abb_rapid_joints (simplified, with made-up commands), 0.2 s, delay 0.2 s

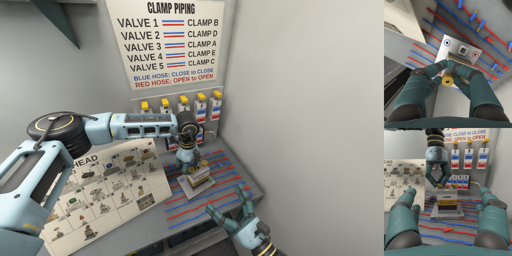R joints -38 37 -22 133 8 10 94, 357 -65 1011, 77 64 7, 64 -77 0, 112, tips 19 -66 131, 19 66 131, -19 66 131, -19 -66 131. L joints 94 30 -99 98 -88 83 39, 465 82 1004, 0 1 -100, 88 -47 0, 0, tips 19 4 130, 19 -6 131, -19 -18 130, -19 17 130. Torso joints 764. Base. Camera 137 13 1476, 77 12 -62, 16 -99 0
T_ROB_R: MoveAbsJ [-38.0,36.6,-22.1,133.4,8.1,10.2,93.7], v10, fine, tool0;
T_ROB_R: g_MoveTo 111.7;
T_ROB_R: Set_thumb [18.6,-65.9,131.1];
T_ROB_R: Set_index [18.6,65.8,131.2];
T_ROB_R: Set_middle [-18.6,65.8,131.2];
T_ROB_R: Set_ring [-18.6,-65.8,131.2];
T_ROB_L: MoveAbsJ [93.7,29.9,-99.1,97.5,-87.8,82.7,39.0], v10, fine, tool0;
T_ROB_L: g_MoveTo 0.0;
T_ROB_L: Set_thumb [18.6,3.8,129.8];
T_ROB_L: Set_index [18.6,-5.8,130.7];
T_ROB_L: Set_middle [-18.6,-18.0,130.4];
T_ROB_L: Set_ring [-18.6,16.9,130.0];
Set_torso [763.7];
Set_base [0.0,0.0,0.0];

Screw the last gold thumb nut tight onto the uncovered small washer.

T_ROB_R: Set_thumb [18.6,-65.8,131.2];
T_ROB_R: Set_index [18.6,65.7,131.2];
T_ROB_R: Set_middle [-18.6,65.7,131.2];
T_ROB_R: Set_ring [-18.6,-65.7,131.2];
T_ROB_L: MoveAbsJ [93.7,29.9,-99.0,97.4,-87.8,82.8,35.8], v10, fine, tool0;
T_ROB_L: Set_thumb [18.6,-14.4,118.5];
T_ROB_L: Set_index [18.6,23.2,110.7];
T_ROB_L: Set_middle [-18.6,11.3,115.1];
T_ROB_L: Set_ring [-18.6,-11.3,115.3];
Set_base [0.1,-0.2,0.0];
